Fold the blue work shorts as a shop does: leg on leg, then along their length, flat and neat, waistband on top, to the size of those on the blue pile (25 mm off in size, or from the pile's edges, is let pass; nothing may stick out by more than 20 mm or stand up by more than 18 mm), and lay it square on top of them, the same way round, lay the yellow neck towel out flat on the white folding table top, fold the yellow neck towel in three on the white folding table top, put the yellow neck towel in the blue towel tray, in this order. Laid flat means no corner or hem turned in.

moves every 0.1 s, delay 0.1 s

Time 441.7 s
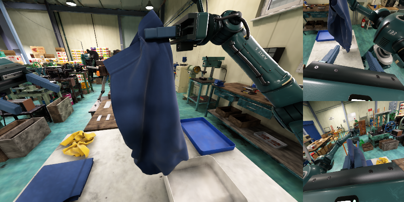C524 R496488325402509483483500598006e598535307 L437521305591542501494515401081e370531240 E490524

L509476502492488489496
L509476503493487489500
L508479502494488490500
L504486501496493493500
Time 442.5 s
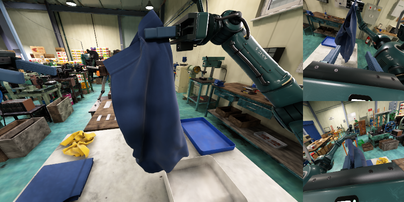C524 R496488325402509483483500598006e598534307 L442509306595525517518501402077e369532235 E490524

hold
hold
L514492509499500505496
L527485518498500510493e514471528
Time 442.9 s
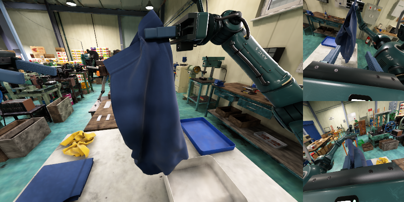C524 R496488325402509483483500598006e598535307 L442509306595525517518501402077e369532235 E490524

L535481523498500512500
L534481523498500512496
L532481522498500512500
L529482519499499511500
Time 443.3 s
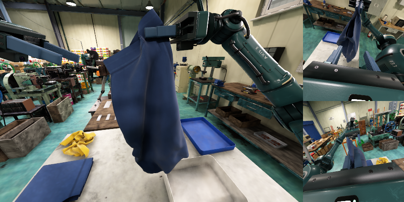C524 R496488325402509483483500599006e598534307 L454502315590540516517500401066e376518248 E490524

L520488512499499507500
hold
hold
hold
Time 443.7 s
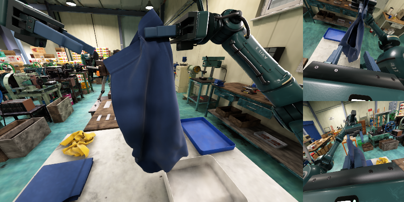C524 R496488325402509483483500598006e598534307 L462497320585550516518500402066e384510256 E490524

hold
hold
hold
L500500500
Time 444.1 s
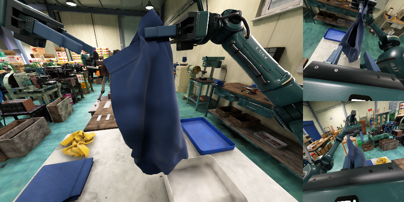C524 R496488325402509483483500598006e598534307 L462497320585549516518501402066e384510256 E490524

hold
L501500500
hold
hold
hold
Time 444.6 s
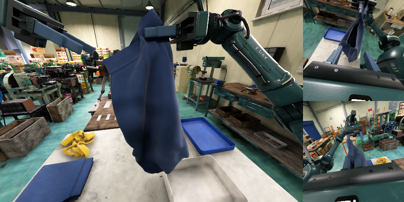C524 R496488325402509483483500598006e598534307 L462497320585549516518501402066e384510256 E490524

hold
hold
hold
hold
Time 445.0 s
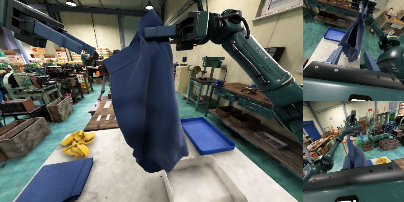C524 R496488325402509483483500598006e598534307 L462497320586549516518501402066e384510256 E490524

hold
hold
hold
hold
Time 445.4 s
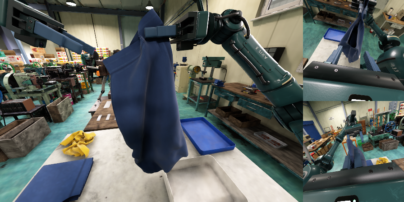C524 R496488325402509483483500598006e598534307 L462497320586549516518501402066e384510256 E490524

hold
hold
hold
hold
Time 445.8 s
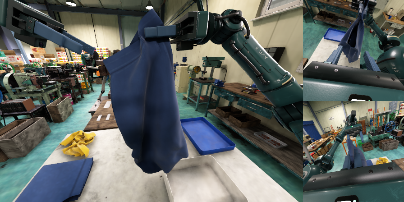C524 R496488325402509483483500598006e598534307 L462497320586549516518501402066e384510256 E490524

hold
hold
hold
hold
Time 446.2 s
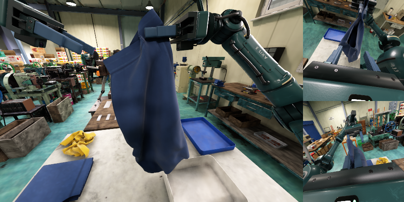C524 R496488325402509483483500598006e598534307 L462497320586549516518501402066e384510256 E490524

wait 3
L511507502500500500496e503498501
L521513505500500500493
L527516506
L527517506500500500496
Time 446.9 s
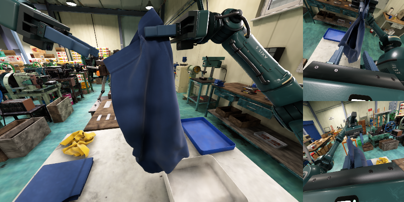C524 R496487325402509483483500598006e598534308 L466499321585549516518501402059e385509257 E490524

L527517505
L525515505
L516509503
hold
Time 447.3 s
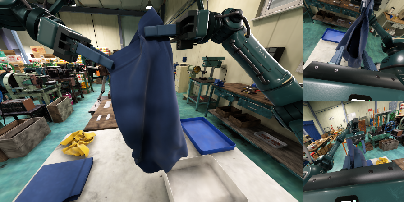C524 R496487325402509483483500598006e598534308 L478506324585550516518501402055e388509261 E490524

hold
hold
hold
hold
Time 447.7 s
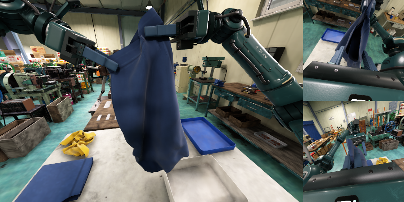C524 R496487325402509483483500598006e598534308 L479507324585549516518501402055e388509262 E490524

hold
L500500499500500500460
L500500499500500500460
L500500500500500500460
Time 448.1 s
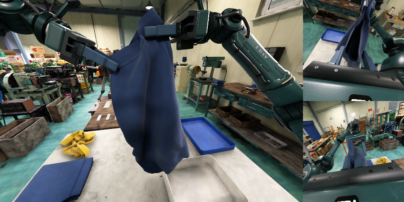C524 R496487325402509483483500598006e598534308 L479507324585549516518501402050e388509261 E490524

L500500500500500500490
L500500500500500500490
L500500500500500500490
L500500500500500500490
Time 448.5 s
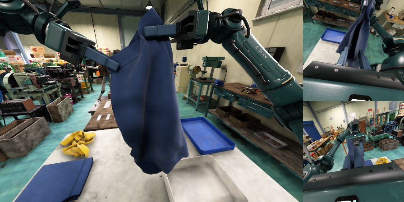C524 R496487325402509483483500598006e598534308 L479507324585549516518501402031e388509261 E490524

L500500500500500500490
L500500500500500500490
L500500500500500500494
L500500500500500500494
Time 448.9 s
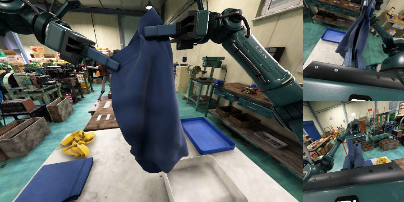C524 R496487325402509483483500598006e598534308 L479507324585549516518501402011e388509261 E490524

hold
hold
hold
L500500499500500500490
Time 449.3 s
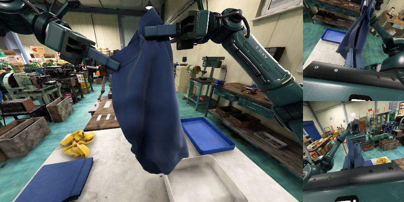C524 R496487325402509483483500598006e598534308 L479507324585549516518501402005e388509262 E490524

hold
L500499500
hold
hold
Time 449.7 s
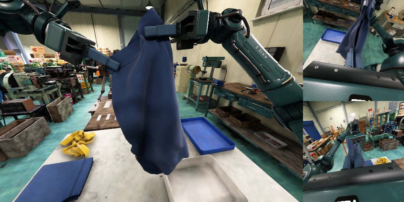C524 R496487325402509483483500598006e598534308 L479507324585549516518501402004e388509261 E490524

hold
hold
hold
L500500500500500500535
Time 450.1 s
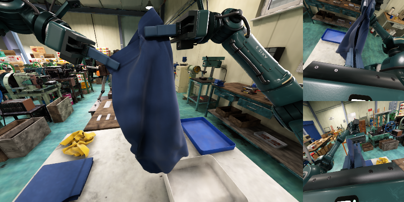C524 R496487325402509483483500598006e598534308 L479506324585549516518501402004e388509262 E490524

hold
hold
hold
hold
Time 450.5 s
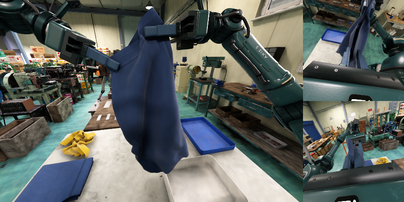C524 R496487325402509483483500598006e598534308 L479506324585549516518501402024e388509262 E490524

hold
hold
L498499499
L495496497
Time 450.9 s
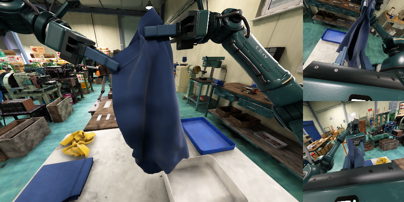C524 R496487325402509483483500598006e598534308 L479506324585549516518501402039e388509262 E490524

L493493496
L492493496e498496494
L494495497
hold
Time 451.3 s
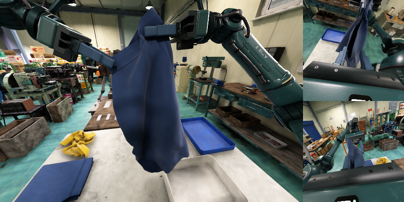C524 R496487325402509483483500598006e598534308 L477505323586549516518501402039e387509260 E490524

hold
L500500500
hold
L500500500500500500461
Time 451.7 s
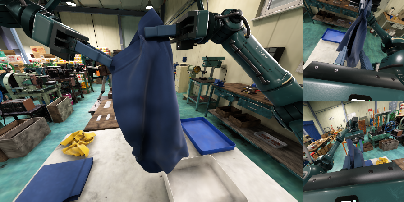C524 R496487325402509483483500598006e598534307 L476504322585549516518501402039e387509259 E490524

hold
hold
hold
hold
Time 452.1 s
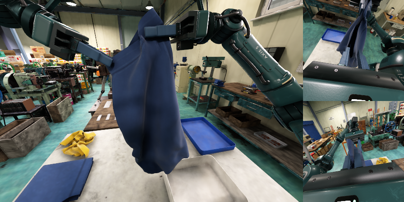C524 R496487325402509483483500598006e598534307 L476504322585549516518501402020e387509259 E490524

hold
hold
hold
hold
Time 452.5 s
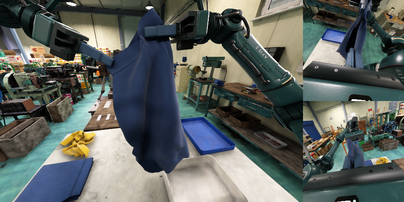C524 R496487325402509483483500598006e598534307 L476504322585549516518501402002e387509259 E490524

hold
hold
hold
hold
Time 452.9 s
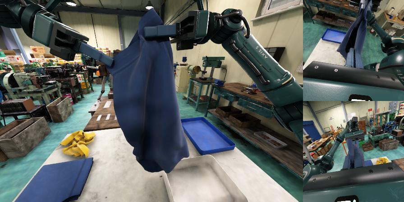C524 R496487325402509483483500598006e598534308 L476504322585549516518501402002e387509259 E490524

R497504499 L500488499500500502500
R493508499 L501476499499500504500
R491510499 L503470500499500505500
R491510499 L504471500499500505500
